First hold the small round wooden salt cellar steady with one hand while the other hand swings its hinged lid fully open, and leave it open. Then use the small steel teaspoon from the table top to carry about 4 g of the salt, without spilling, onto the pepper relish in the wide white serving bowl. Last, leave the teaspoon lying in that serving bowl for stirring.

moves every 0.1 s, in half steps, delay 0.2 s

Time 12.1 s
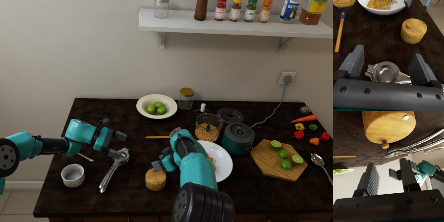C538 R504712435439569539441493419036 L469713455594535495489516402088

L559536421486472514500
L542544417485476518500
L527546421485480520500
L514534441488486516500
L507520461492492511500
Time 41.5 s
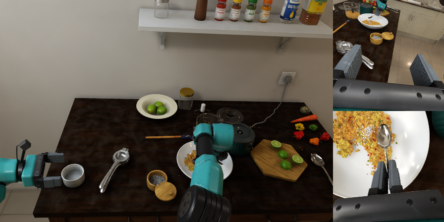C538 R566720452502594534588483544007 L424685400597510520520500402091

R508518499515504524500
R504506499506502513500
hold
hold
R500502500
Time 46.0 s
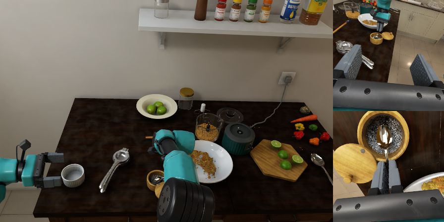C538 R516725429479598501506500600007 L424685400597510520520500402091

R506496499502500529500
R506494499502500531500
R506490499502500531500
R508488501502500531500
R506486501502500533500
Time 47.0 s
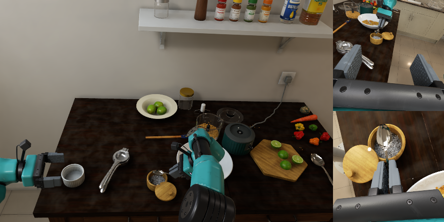C538 R519721429432573505506499600007 L424685400597510520520500402091

hold
R500498500499500494500
R498498500498500488500
R498496500499498480500
R498496500500498474500
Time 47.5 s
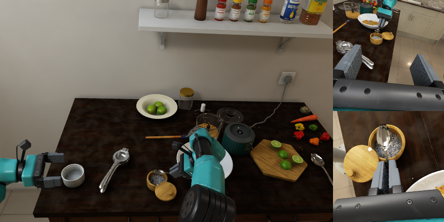C538 R519721429433574504506500600007 L424685400597510520520500402091

R498494500498498469500
R498494500498498467500
R498492500498498467500
R500490502498498467500
R500494502498500467500
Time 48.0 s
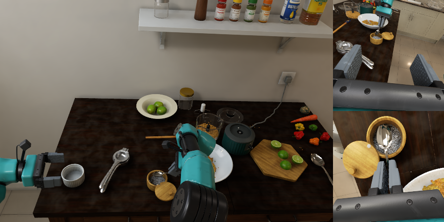C538 R519719429454589502504500600007 L424685400597510520520500402091

R498496500498500467500
R496502499498498467500
R494506501498496467500
R494510499498498471500
R494512499499498476500
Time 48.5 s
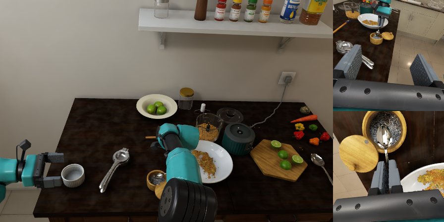C538 R518718429483599501503500600007 L424685400597510520520500402091

R494516499500498486500
R494522499
R496522499501498510500
R496516501501498520500
R494514501500496526500
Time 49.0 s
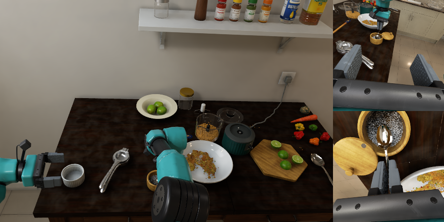C538 R517723429497600500501500600007 L424685400597510520520500402091

R490514499500496528500
R494512499500496528500
R496510499500496528500
R500506502498498528500
R506502503498500528500
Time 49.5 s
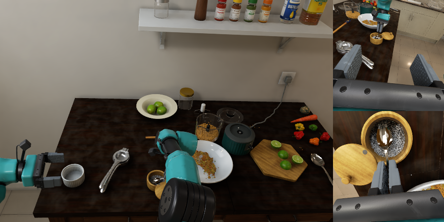C538 R515727429472596500497500600007 L424685400597510520520500402091

R506500501500502528500
R508498497500504530500
R508494497500506530500
R508492497500508530500
R508484497500508526500
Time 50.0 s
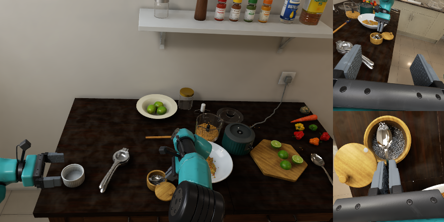C538 R516727429448585500499500600007 L424685400597510520520500402091

R510476497501508522500
R508476497502506516500
R506482497501502510500
R502488498
hold
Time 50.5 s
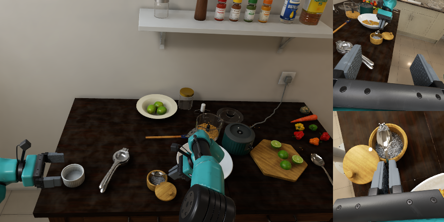C538 R519722428431573504506500600007 L424685400597510520520500402091

hold
hold
hold
hold
hold
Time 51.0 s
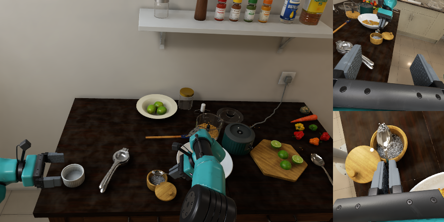C538 R519721428431572504505500600007 L424685400597510520520500402091

R502498500500502500500
R506494503500504502500
R514492504500508502500
R523490507500512502500
R533486509502518502500
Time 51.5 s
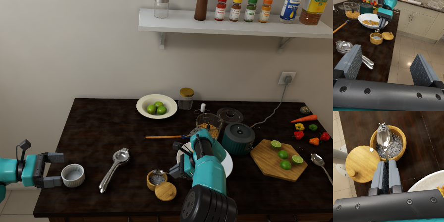C538 R520720429430572505507500600007 L424685400597510520520500402091

R541486510501522504500
R551488513501528504500
R560490516501532504500
R562492519502532502500
R562498521500534502500
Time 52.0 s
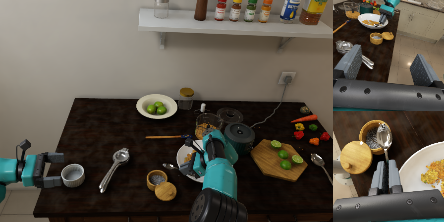C538 R531717432431569520528500596007 L424685400597510520520500402091

R560500520500534502500
R562502521502534500500
R558504520500534498500
R558504520498536498500
R558504522498534498500
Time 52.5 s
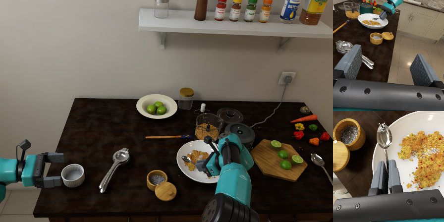C538 R548717437440568541557500582007 L424685400597510520520500402091

R558506522498534498500
R552508521498532498500
R548508519498530498500
R536508517498524498500
R528506514498518498500
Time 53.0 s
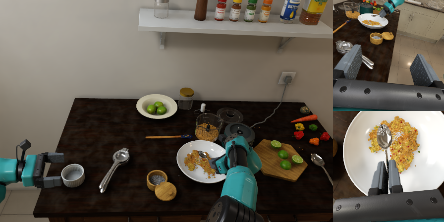C538 R563718443457570556579501561007 L424685400597510520520500402091

R519504509498512498500
R514502504498508498500
R506502501495504491500
R500504502490502484500
R494504501484500472500
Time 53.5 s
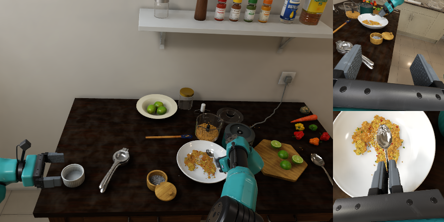C538 R569720446466572560587500550007 L424685400597510520520500402091

R492502503477500461500
R489490507472500454500
R486484510470500452500
R483478510471500450500
R483476510473500450500
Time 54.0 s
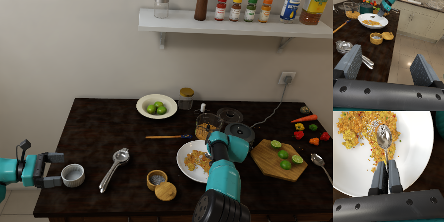C538 R567719447492590544584482552007 L424685400597510520520500402091

R480478513471500450500
R478482515471502450500
R476486515471502450500
R473486517471500450500
R472490516470500452500
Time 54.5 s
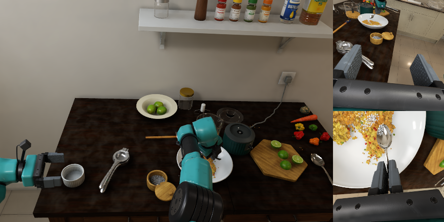C538 R562713450536591519570460559007 L424685400597510520520500402091

R472492516470500452500
R474496515475500458500
R480500511482500469500
R494500503493502489500 L500500500
R504502499503504506500
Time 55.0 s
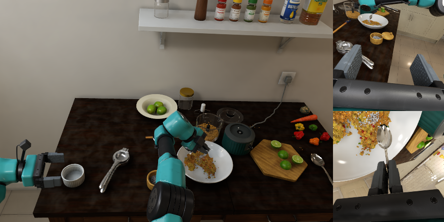C538 R555711454570571499551450570007 L424685400597510520520500402091

R517502496515504526500
R525508495523506541500
R529510492529508550500
R527514492531508553500
R529518492531508553500
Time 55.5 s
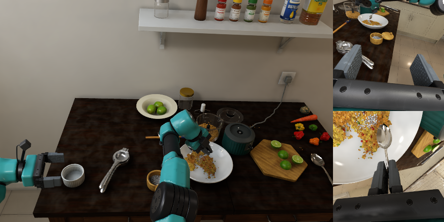C538 R558712454555583504563455563007 L424685400597510520520500402091

R527522494533510555500
R525528495533510555500
R521532495531508553500
R521536495529508550500
R519534497530508548500
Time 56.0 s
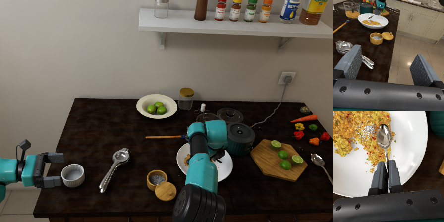C538 R565719452511595529586477546007 L424685400597510520520500402091

R512528500523506537500
R506518501515504526500
R502510500506500513500
hold
hold
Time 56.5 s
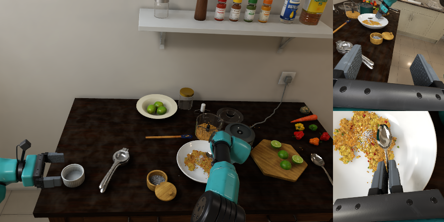C538 R569726452481586547593500538007 L424685400597510520520500402091

hold
R500506500
R500510500
R500512500
R500510500
R500512500
